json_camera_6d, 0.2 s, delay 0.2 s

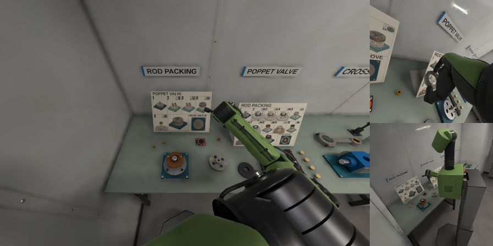R 242 -9 671, 19 57 80, 63 -69 35, 27, tips 16 19 107, 16 77 108, 6 45 63, -10 44 55. Base. Head -26 49. Camera 756, 0 -66 -75
{"arm": {"position": [0.242, -0.009, 0.671], "rotation": [-0.753, -0.434, 0.495, 0.629, -0.694, 0.349], "gripper": 0.027, "thumb": [0.016, 0.019, 0.107], "index": [0.016, 0.077, 0.108], "middle": [0.006, 0.045, 0.063], "ring": [-0.010, 0.044, 0.055]}, "base": [0.000, 0.000, 0.000], "head": [-0.451, 0.849]}

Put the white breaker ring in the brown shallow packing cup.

{"arm": {"position": [0.242, -0.008, 0.670], "rotation": [-0.754, -0.434, 0.493, 0.629, -0.694, 0.350], "gripper": 0.012, "thumb": [0.016, 0.037, 0.100], "index": [0.019, 0.057, 0.100], "middle": [0.006, 0.045, 0.063], "ring": [-0.010, 0.044, 0.055]}, "base": [-0.114, -0.001, 0.022], "head": [-0.451, 0.849]}
